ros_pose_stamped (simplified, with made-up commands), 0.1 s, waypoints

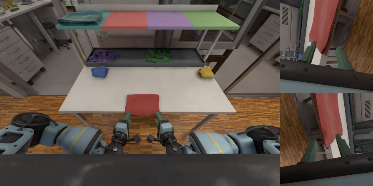R 413 -98 813, 91 20 -36, 37 0 93, 48. L 415 61 811, 91 -21 -36, -37 0 -93, 50. Base. Head 0 52. Camera 172 0 1343, 62 0 -78, 0 -100 0
right_pose: {position: {x: 0.4132, y: -0.0979, z: 0.8127}, orientation: {x: 0.542, y: 0.623, z: 0.454, w: 0.335}}
right_gripper: {position: 0.0479}
left_pose: {position: {x: 0.4147, y: 0.0613, z: 0.8112}, orientation: {x: -0.538, y: 0.626, z: -0.456, w: 0.333}}
left_gripper: {position: 0.0502}
base: {forward: 0.0000, left: 0.0000, turn_left: 0.000}
head: {pan: -0.001, tilt: 0.899}

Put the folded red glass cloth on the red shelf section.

right_pose: {position: {x: 0.4129, y: -0.0979, z: 0.8062}, orientation: {x: 0.539, y: 0.620, z: 0.458, w: 0.340}}
left_pose: {position: {x: 0.4145, y: 0.0610, z: 0.8057}, orientation: {x: -0.535, y: 0.623, z: -0.460, w: 0.338}}
base: {forward: 0.0001, left: 0.0000, turn_left: 0.000}
head: {pan: -0.001, tilt: 0.898}
